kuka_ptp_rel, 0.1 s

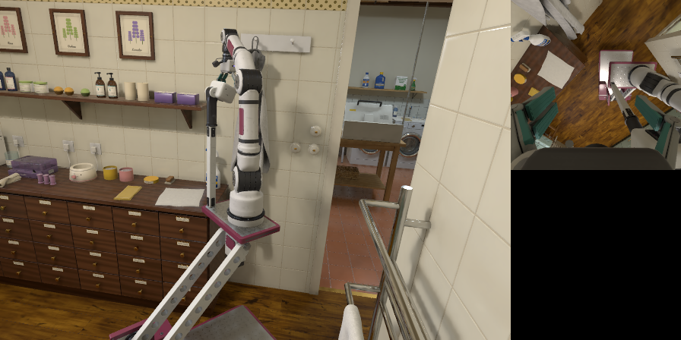R joints -67 -1 6 66 0 114 74, 286 321 1531, 0 0 -100, 0 -100 0, 120. Torso joints 507. Camera -532 -1011 1678, 57 75 -33, 81 -59 5

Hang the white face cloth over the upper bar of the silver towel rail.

PTP_REL {A1 -0.06, A2 0.08, A3 0.14, A4 0.89, A5 -0.01, A6 -0.95, A7 -0.06}
